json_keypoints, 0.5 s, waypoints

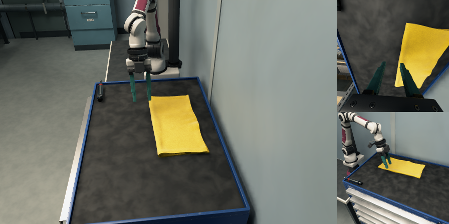R 442 -73 1045, 27 2 -96, -4 100 1, 40. Camera 1242 -64 1585, -79 8 -61, 11 99 0
{"arm": {"points": [410.4, -75.7, 1160.3, 443.5, -103.6, 1044.5, 440.9, -43.4, 1044.9]}}

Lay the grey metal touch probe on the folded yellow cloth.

{"arm": {"points": [301.7, -209.8, 1160.2, 308.4, -239.2, 1040.2, 305.5, -179.0, 1040.4]}}
